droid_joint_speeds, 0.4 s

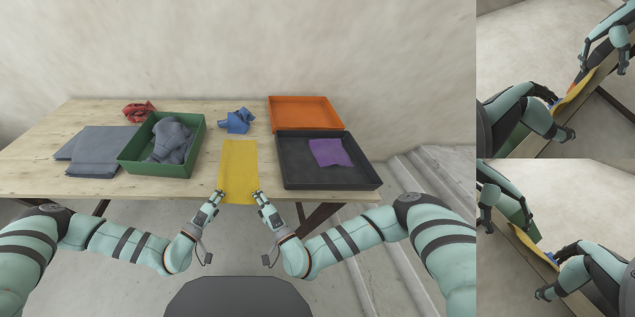R joints 60 46 -111 122 -26 -102 149, 401 -69 790, 71 32 -63, 57 26 78, 61, tips 13 3 105, 18 77 107, 3 75 105. L joints 54 49 -103 121 -36 -89 141, 404 66 790, 69 -36 -63, -55 30 -78, 59, tips 13 -4 104, 18 -75 105, 4 -76 105. Torso joints 201. Base. Head 0 40. Camera 168 0 1320, 64 0 -77, 0 -100 0

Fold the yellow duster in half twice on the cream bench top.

[0.05, 0.01, -0.01, -0.05, -0.11, 0.05, 0.05, 0.42, 0.000, 0.010, 0.000, 0.000, -0.012, 0.000, 0.000, -0.006, 0.000, -0.01, -0.05, 0.05, -0.03, -0.04, -0.03, 0.01, 0.42, 0.000, -0.008, 0.000, 0.000, 0.003, 0.000, 0.000, 0.007, 0.000, 0.000, 0.000, 0.000, 0.000, 0.00, 0.00]
